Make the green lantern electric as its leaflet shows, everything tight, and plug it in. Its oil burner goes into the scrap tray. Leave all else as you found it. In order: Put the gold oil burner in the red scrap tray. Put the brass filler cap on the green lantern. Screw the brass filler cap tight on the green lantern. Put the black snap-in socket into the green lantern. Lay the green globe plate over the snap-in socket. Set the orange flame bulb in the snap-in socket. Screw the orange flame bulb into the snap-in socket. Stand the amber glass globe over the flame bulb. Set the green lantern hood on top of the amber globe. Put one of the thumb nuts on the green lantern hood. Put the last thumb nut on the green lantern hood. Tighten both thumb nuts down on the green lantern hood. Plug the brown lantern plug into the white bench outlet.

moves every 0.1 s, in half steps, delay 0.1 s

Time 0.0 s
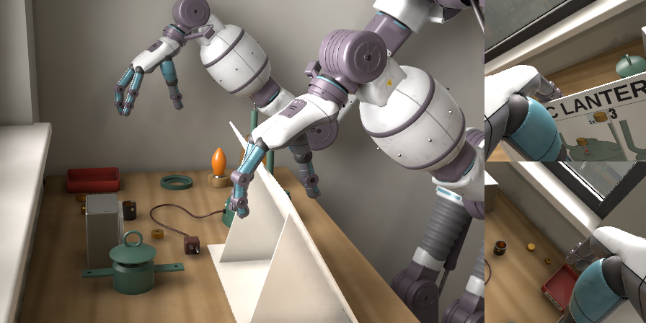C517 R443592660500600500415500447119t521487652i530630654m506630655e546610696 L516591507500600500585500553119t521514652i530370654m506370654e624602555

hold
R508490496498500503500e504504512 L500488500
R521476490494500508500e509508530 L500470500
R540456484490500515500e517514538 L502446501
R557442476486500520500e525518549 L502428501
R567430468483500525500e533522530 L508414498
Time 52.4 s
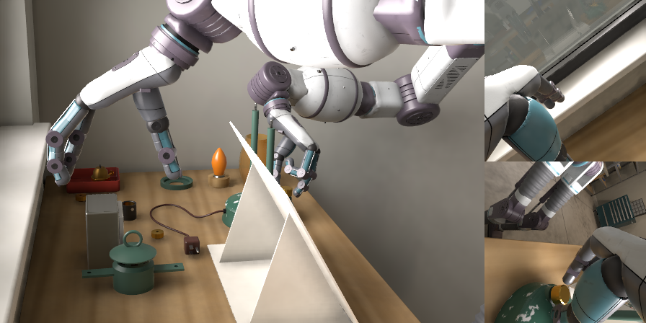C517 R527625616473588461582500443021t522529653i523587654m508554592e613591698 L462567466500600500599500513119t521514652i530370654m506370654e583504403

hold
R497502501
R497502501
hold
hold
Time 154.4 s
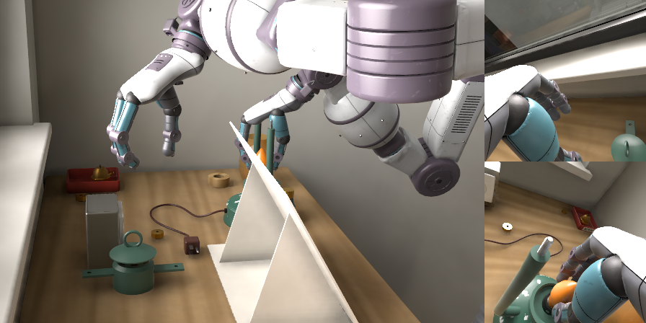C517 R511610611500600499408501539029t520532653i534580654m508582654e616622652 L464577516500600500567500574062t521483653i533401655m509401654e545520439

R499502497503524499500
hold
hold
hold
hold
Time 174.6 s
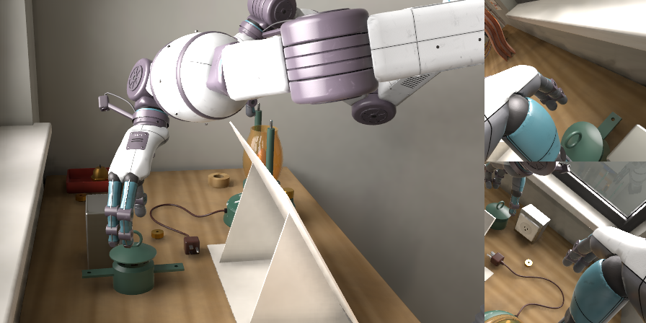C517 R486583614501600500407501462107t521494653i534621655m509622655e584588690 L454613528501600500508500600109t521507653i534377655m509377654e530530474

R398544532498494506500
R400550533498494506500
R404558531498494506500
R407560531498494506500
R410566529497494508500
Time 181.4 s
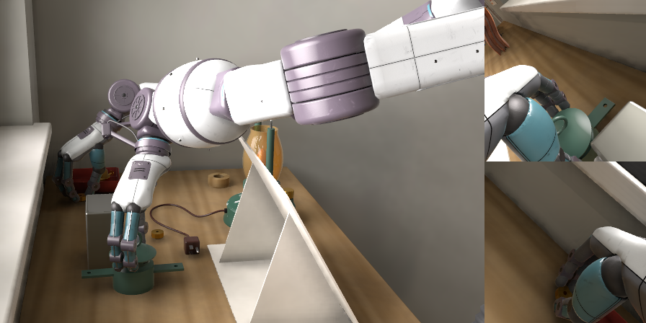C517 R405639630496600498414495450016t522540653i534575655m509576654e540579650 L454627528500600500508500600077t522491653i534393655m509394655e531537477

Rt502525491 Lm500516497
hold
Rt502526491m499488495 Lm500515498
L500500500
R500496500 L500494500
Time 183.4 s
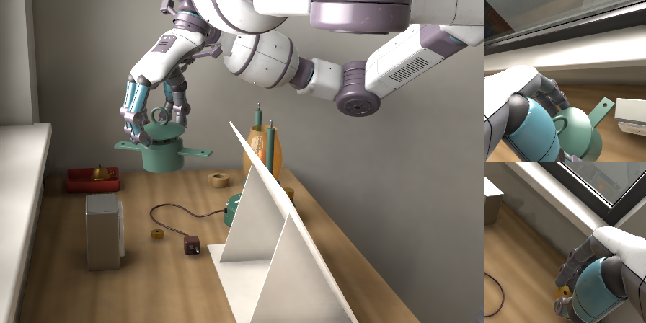C517 R448597643495600498412494454015t522540653i534575654m509576654e573583688 L467570540507599508563489577076t521490653i534394655m509394654e536505456

R520484506 L540440583494538505500e491460530
L540442587495540507500e492462533
L545450594497540505500e491466538
L551464595497538505500e487474540
L555470598498538506500e488478543
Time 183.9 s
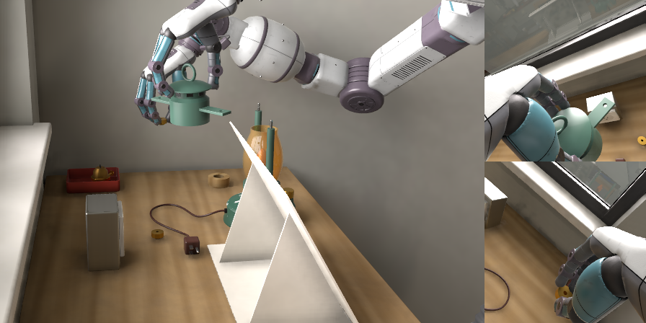C517 R452594644496600498411495454015t522540653i534575654m509576654e576581691 L477556562504600502586496551076t521490653i534394655m509394654e534495463

L557478597499540504500e488482543
L560486597501540503500e488488543
L566498595500538500500e487498544
L568506595500538500500e487502547
L570510593502538501500e489504548
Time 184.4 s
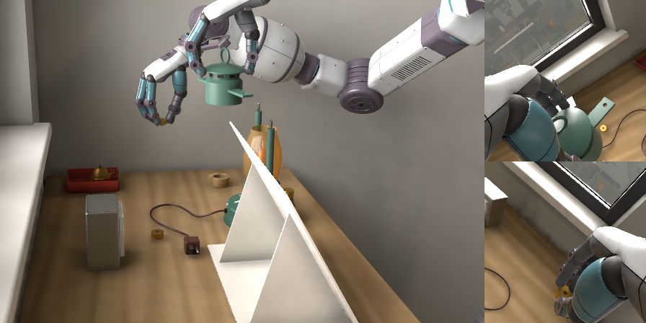C517 R452594644496600498411495454015t522540653i534575654m509576654e576581691 L493552586501600499598500519076t521490653i534394655m509394654e530491475

L572520590503538499500e487512547
L570522586501538498500e487514547
L559526574501532498500e491516542
L545530558503526499500e492520533
L528534534503516499500e494522520
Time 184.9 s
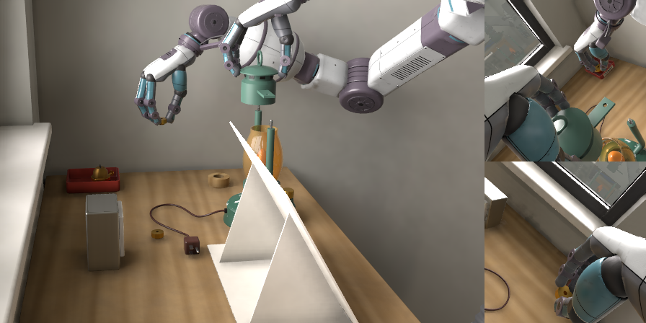C517 R452594644496600498411495454015t522540653i534575654m509576654e576581691 L509558608500600499599500488076t521490653i534394655m509394654e527493488

L513534513e494522508
L502518504
L500508500
hold
hold
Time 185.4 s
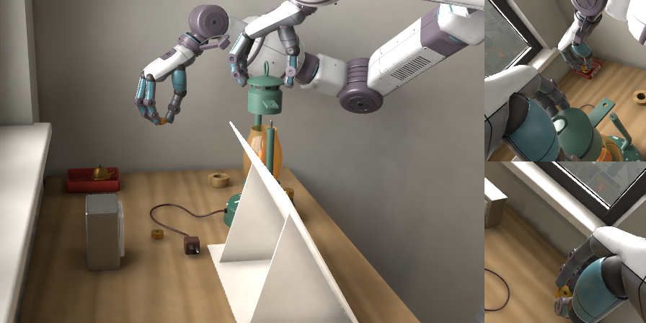C517 R452594644496600498411495454015t522540653i534575654m509576654e576581691 L512563611500600500599500483076t521490653i534394655m509394654e526496491

hold
L500502500
L499506502
L499512502497500501500
Rt502525491 L499518502
L501518503
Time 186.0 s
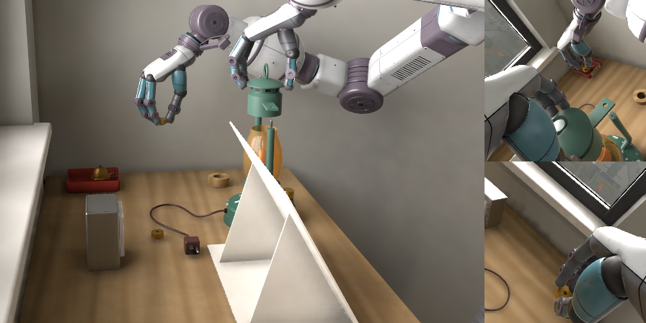C517 R452594644496600498411495454015t522540653i534575654m509576654e576581691 L512565611500600499599500483076t521490653i534394655m509394654e526497492

L499518502
L498512499
L498510499
hold
hold
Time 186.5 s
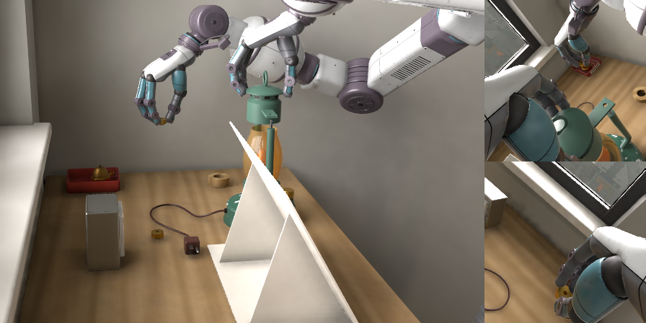C517 R452594644496600498411495454015t521540653i534575654m509576654e576581691 L512568611500600499599500483076t521490653i534394655m509394654e526499492

L500500500
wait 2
L501502498
L501506498
L503510499
L502512501
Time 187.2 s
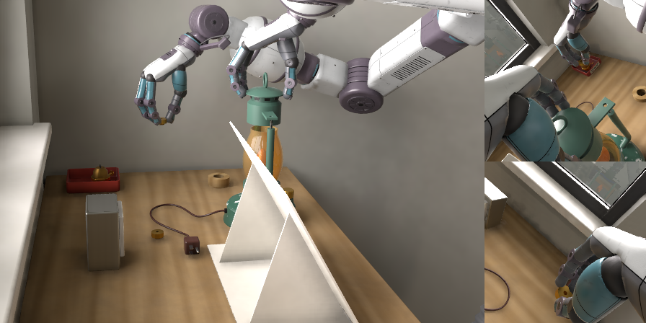C517 R452594644496600498411495454015t521540653i534575654m509576654e576581691 L512569611500600499599500483076t521490653i534394655m509394654e526500492

L500512500
L500510500
L500506500
hold
hold
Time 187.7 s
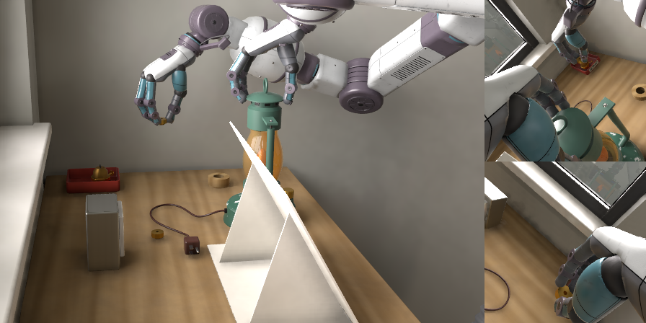C517 R452594644496600498411495454015t521540653i534575654m509576654e576581691 L512572611500600499599500483076t521490653i534394655m509394654e526502493

hold
L500504500
L500510500
L500514500e500502500
L500512500
L500506500
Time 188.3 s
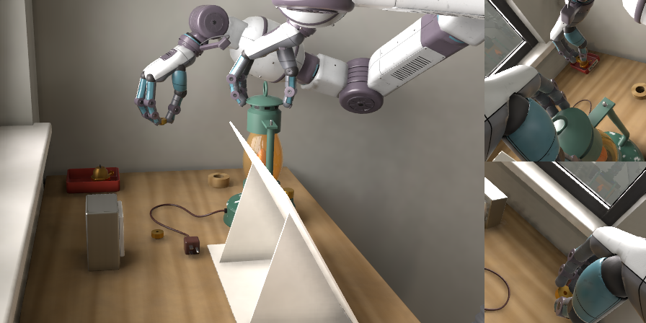C517 R452594644496600498411495454015t521540653i534575654m509576654e576581691 L512574611500600499599500483076t521490653i534394655m509394654e525503493

L500504500
hold
Rt501524492
hold
Lt500485499i499508500m500508499
L500502500500502500500t501500500i500500501m500501500
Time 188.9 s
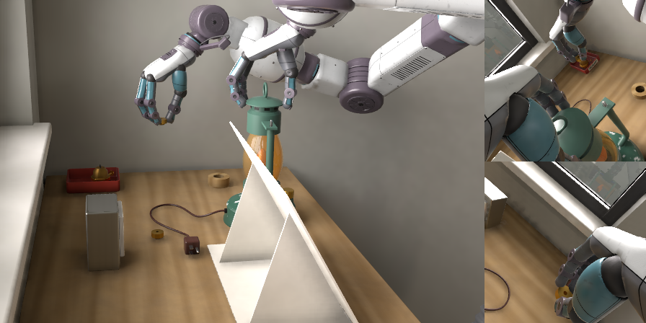C517 R452594644496600498411495454015t521540653i534575654m509576654e576581691 L512575611500600499599500483076t521490653i534394655m509394654e526503493

Lt500501500i500499500m500499500
L501502498500500500500
Lt499500500i500499499m500499500
Li500499500m500499500
L500488500t500504500i500495500m500495500
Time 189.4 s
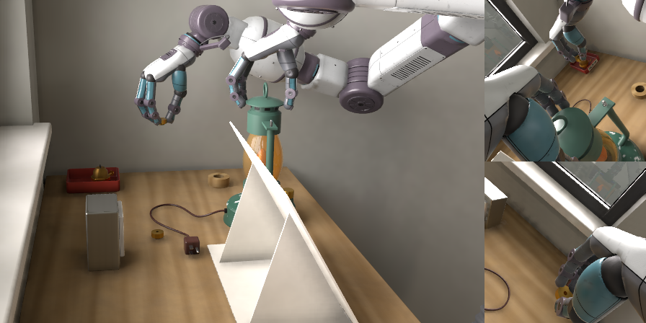C517 R452594644496600498411495454015t521540653i534575654m509576654e576581691 L512575611500600499598500483081t521493653i534392654m509393654e526503493

L499470502t500508500i500492500m500491500
L497450498t500510500i500491500m500490500
L496440492500504500500e506462485
R500500500 L491448482500512500500
Rt502523492 L484472470500526500500t501500500
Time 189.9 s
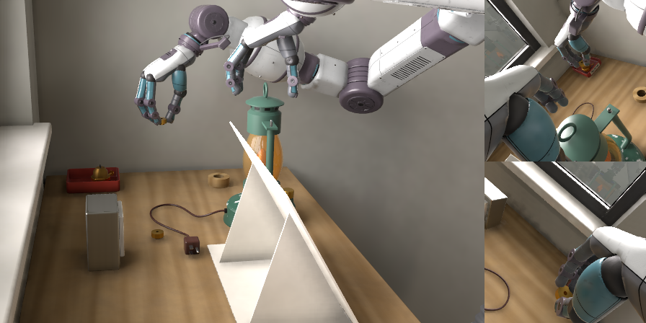C517 R452594644496600498411495454015t521540653i534575654m509576654e576581691 L511566611500600499598500482101t521503653i534382655m509382654e526498491

L473500462502536501500
L462520460502540501500
L453536466502540501500e515528428
L446548473503540499500e514534440
L441558477503540499500e513540449
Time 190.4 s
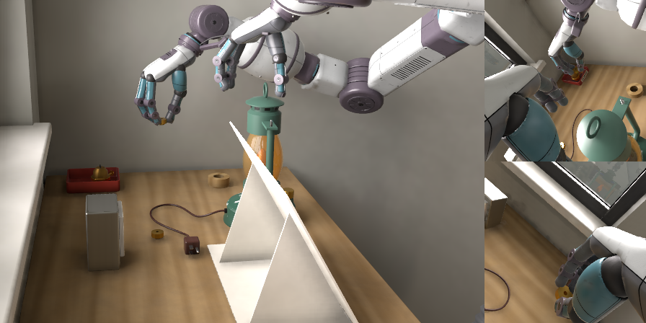C517 R452594644496600498411495454015t521540653i534575654m509576654e576581691 L504566602499600499589501454102t522503653i534381655m509381654e529500475

L437568479503540499500e511546459
L434572479503540499500e509546470
L433578481503540499500e505546482
L431580480502540501500e503546488
L434582479502540501500e501548496
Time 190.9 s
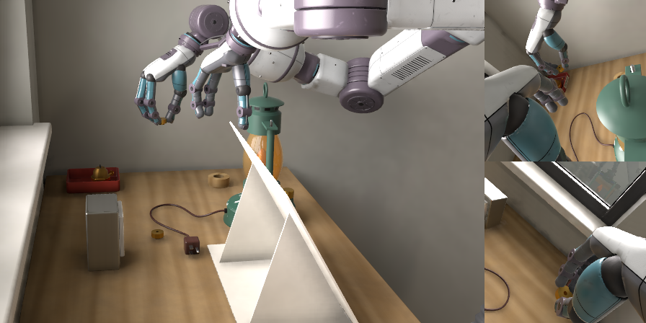C517 R452594644496600498411495454015t521540653i534575654m509576654e576581691 L488583597499600500567501426102t522503653i534381655m509381654e531509466

L435582478503540499500e502552501
L438584474503540499500e503562507
L437580472502540501500
Rt503524492 L442582468502538501500
L443582466500538500500
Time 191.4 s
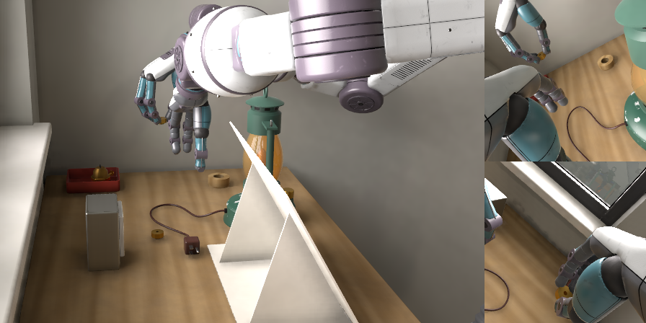C517 R452594644496600498411495454015t521540653i534575654m509576654e576581691 L472603591500600501537501407102t522503653i534381655m509381654e532524468

L444578462500540500500
L450574463497538501500
L459572467497530501500e500552546
L473560479496520502500
L485548490
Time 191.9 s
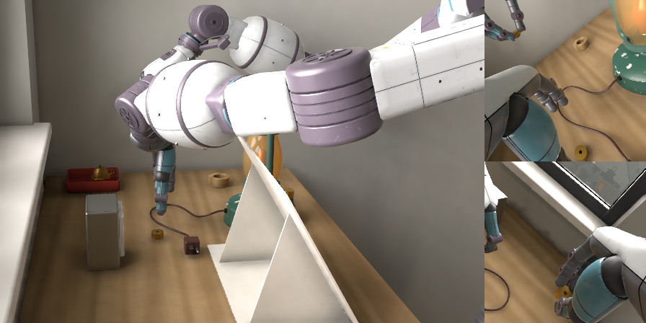C517 R452594644496600498411495454015t521540653i534575654m509576654e576581691 L459623582501600501506501400102t522503653i534381655m509381654e533544477

L495532497499502502500
hold
hold
hold
hold
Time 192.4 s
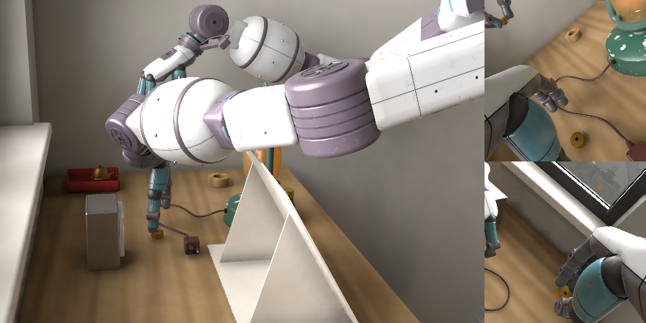C517 R452594644496600498411495454015t521540653i534575654m509576654e576581691 L457630581500600501502501400102t522503653i534381655m509381654e533548481

hold
Le492476502
L500500500e485456504
Le484446506
Le484450509
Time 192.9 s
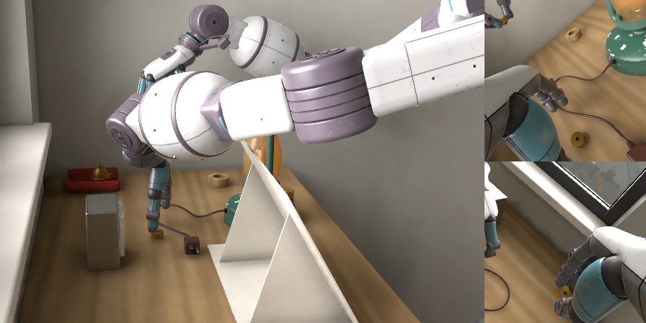C517 R452594644496600498411495454015t521540653i534575654m509576654e576581691 L457630581500600500502500400102t522503653i534381655m509381654e532544481

Le486450510
Le487450513
Le487454515
hold
hold
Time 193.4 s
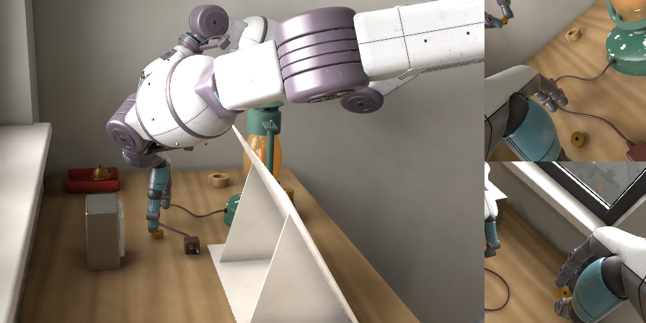C517 R452594644496600498411495454015t521540653i534575654m509576654e576581691 L457630581500600500502500400102t522503653i534381655m509381654e528531484

hold
hold
Lt500497500i500503500m500503500
Lt500494500i500506500m500506500
Lt500491500i500509500m500509500
Lt500490500i500510500m500511500
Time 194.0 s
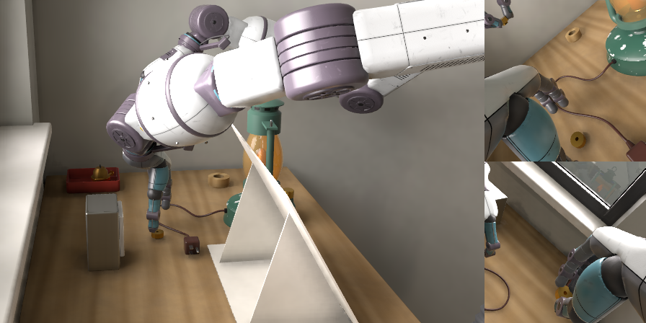C517 R452594644496600498411495454015t521540653i534575654m509576654e576581691 L457630581500600500502500400093t522498653i534386655m509386654e528530484

L500504500t499489500i500511500m500511500
L502510501t499489500i500511500m500511500
L501514503t500490500i500511500m500511500
L501514503t500490500i500511500m500511500
L501514503t500491500i500505500m500505500e500504507
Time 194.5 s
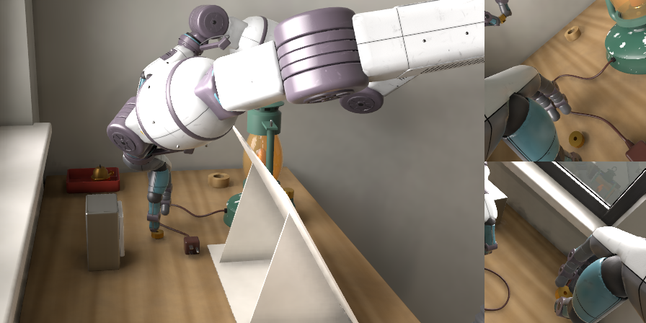C517 R452594644496600498411495454015t521540653i534575654m509576654e576581691 L457632581500600500502500400059t521482653i534403655m509403654e528531485

L502514501t500498500i500504500m500504500
L502508501t500498500
hold
Lt501489498i499506499m500505499
L500500500t500498500i500501500m500501500
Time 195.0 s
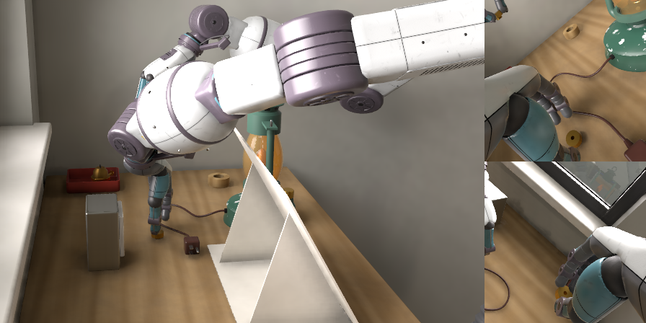C517 R452594644496600498411495454015t521540653i534575654m509576654e576581691 L457634582500600500502500400047t521476653i534409655m509409654e528533486

Li500499500
L500504500
L500508500m500499500
L500514500
L500518500
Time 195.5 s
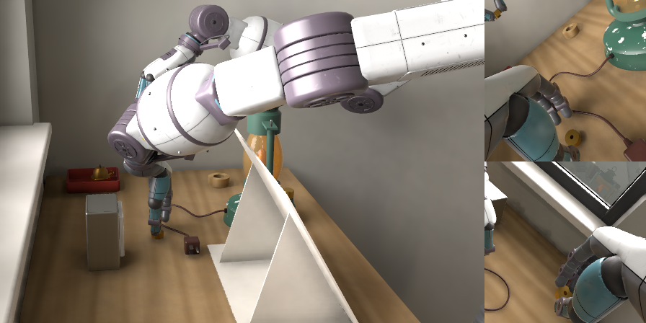C517 R452594644496600498411495454015t521540653i534575654m509576654e576581691 L458635581500600500502500400045t521474653i534409654m509410654e528533486

L500518500
L500518500
L502516501
L502512501
L500508500
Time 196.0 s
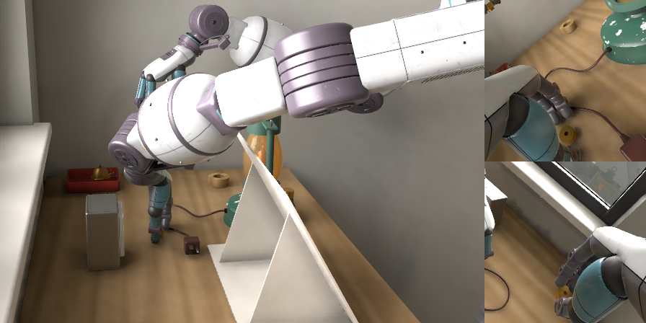C517 R452594644496600498411495454015t521540653i534575654m509576654e576581691 L458639582500600500502500400045t521474653i534409654m509410654e529537487

L498504499
L500506500
hold
hold
hold
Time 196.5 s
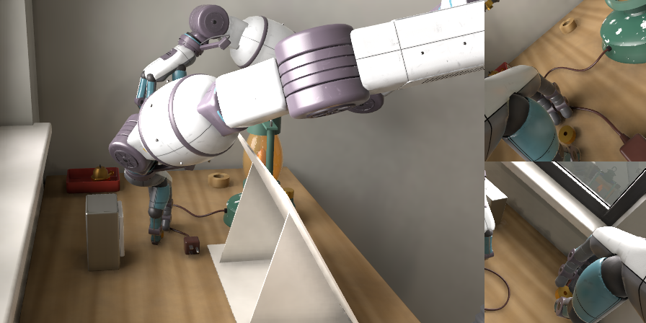C517 R452594644496600498411495454015t521540653i534575654m509576654e576581691 L458640582500600500502500400045t521475653i534409654m509410654e529537488

Lt500496500i500503500m500503500
Lt500492500i500506500m500507500
Lt500489500i500509500m500510500
Lt500487500i500511500m500510500
L500506500t500487499i500511500m500510500
Lt501489497i499504499m500504499
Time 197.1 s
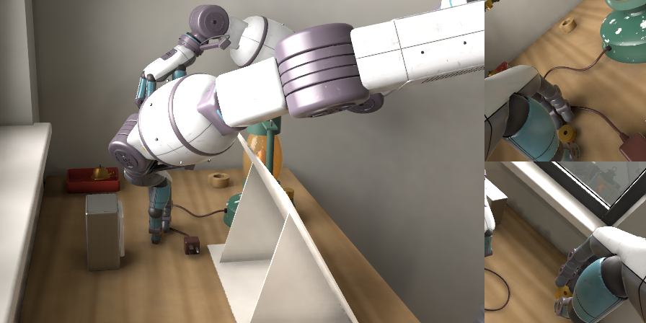C517 R452594644496600498411495454015t521540653i534575654m509576654e576581691 L458640581500600500502500400029t521468654i534419655m509420654e529537488

Lt502478493i499509497m499509496
Lt503471490i498512496m499513494
Lt502474492i498513496
hold
Rt504523492i497487495
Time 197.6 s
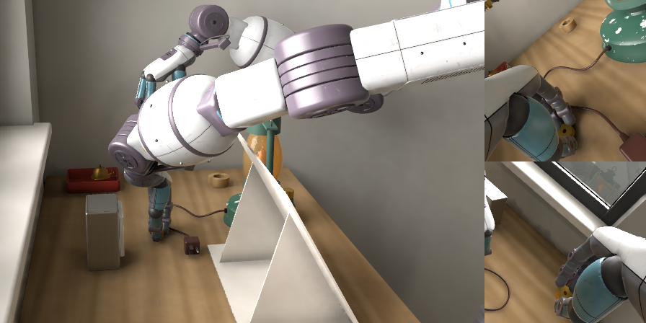C517 R452594644496600498411495454015t521540653i534575654m509576654e576581691 L458640581500600500502500400015t522460652i534425654m508424654e529537487

hold
hold
L500496500
Rt501525491 L500484500e498482496
L500462500e495466489
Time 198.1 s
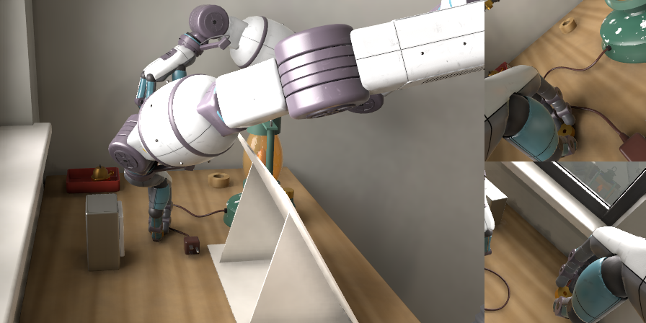C517 R452594644496600498411495454015t523539653i533575654m509575653e576581691 L458640581500600500502500400015t522460653i534425654m508424654e529537487

L500436500e494450481
L506414499e494440474
L504396498e495426472
L501382498e498420474
L504384501e499424480
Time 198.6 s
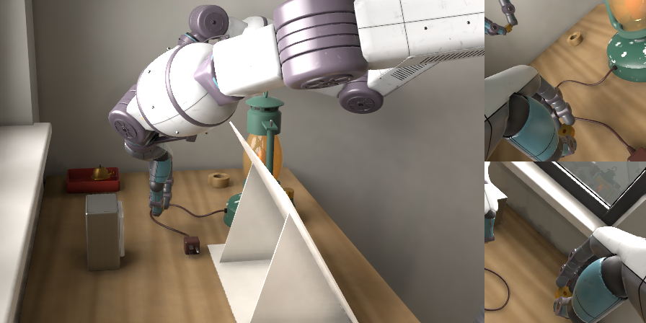C517 R452594644496600498411495454015t523539653i533575654m509575654e576581691 L458622581500600500502500400015t522460653i534425654m508424654e528524482

L503394502e501432481
L502406501e502440487
Rt500524491 L502430501e503458492
L500446500e503468495
L502474501t501476492e501486498
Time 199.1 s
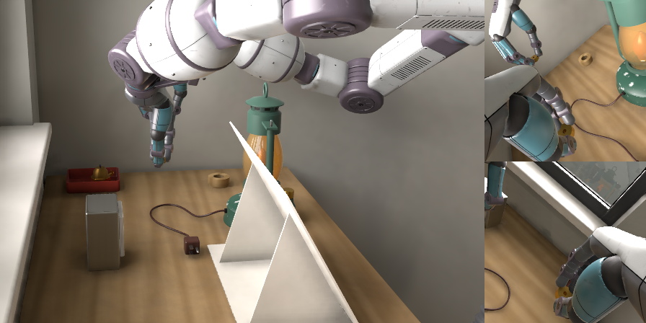C517 R452594644496600498411495454015t522539653i533575654m509575654e576581691 L459597582500600500502500400015t522460653i534425654m508424654e528507478

L502494501
hold
hold
hold
Le499512497
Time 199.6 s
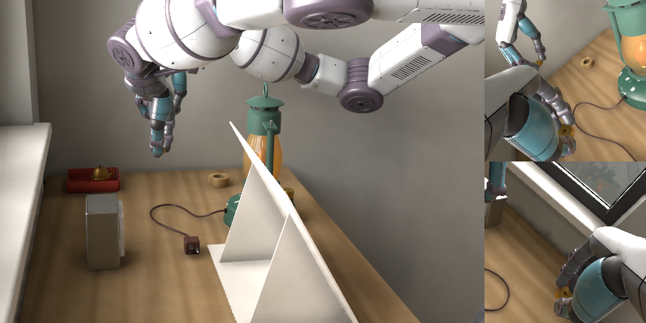C517 R452594644496600498411495454015t522539653i533575654m509575654e576581691 L459594582500600500502500400015t521460653i534425654m508424654e528505477

Le501534488
Rt501525491 Le502552482
Le504560483
Le506562487
Le507564490
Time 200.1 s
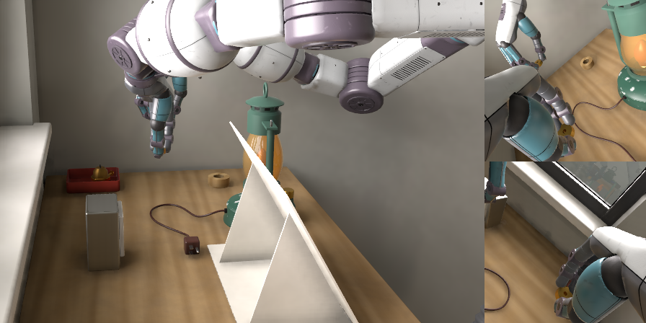C517 R452594644496600498411495454015t521539653i533575654m509575654e576581691 L459594582500600500502500400015t521460653i534425654m508424654e529514475

Le507566493
Le508566498
Le507548500
hold
hold
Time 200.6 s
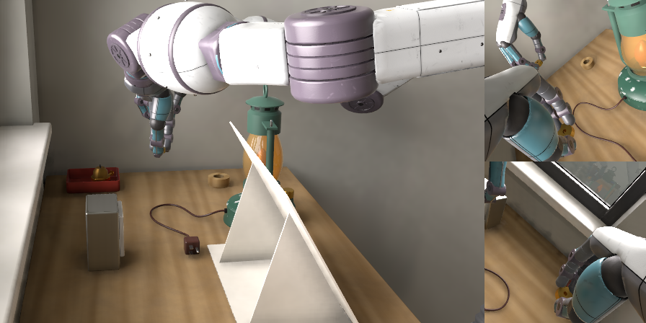C517 R452594644496600498411495454015t521539653i533575654m509575654e576581691 L459594582500600500502500400015t521460653i534425654m508424654e531529473

hold
hold
hold
L502494501500492500500
L508486503500484500500
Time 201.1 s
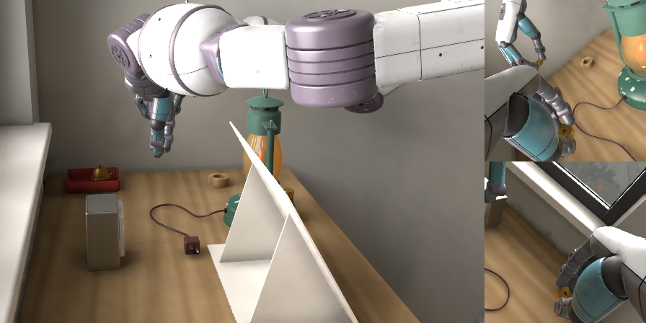C517 R452594644496600498411495454015t521539653i533575654m509575654e576581691 L459594582500600500502500400015t521460653i534425654m508424654e531530473

Rt500525492i499487496 L514476505500476500500
L519472504500470500500
L519466504500464500500
L520462506500462500500
Rt502524492i498489496 L520464506500460500500e505440475
